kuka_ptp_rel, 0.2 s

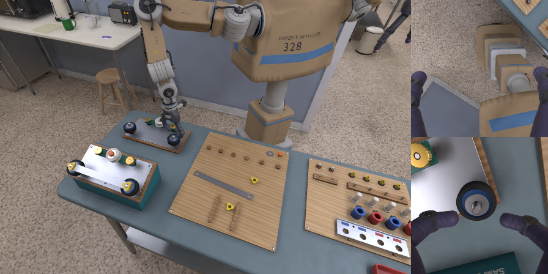R joints 67 118 -113 119 -46 -10 61, 56 -556 969, 0 0 -100, 91 42 0, 44, tips 0 -31 130, 0 30 131. L joints 150 27 -104 114 -82 54 -96, 282 200 1341, 0 0 -100, 0 -100 0, 126, tips 0 75 146, 0 -74 147. Torso joints 667. Base. Camera 753 -684 1653, -65 26 -71, 37 93 0

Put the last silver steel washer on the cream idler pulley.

R: PTP_REL {A1 3.20, A2 -0.38, A3 -1.95, A4 1.09, A5 -1.59, A6 -1.84, A7 1.10}
R: GRIP(44.8)
L: PTP_REL {A1 -0.82, A2 0.48, A3 0.31, A4 1.16, A5 0.73, A6 -0.89, A7 1.26}
SET_torso({t1 5.7})
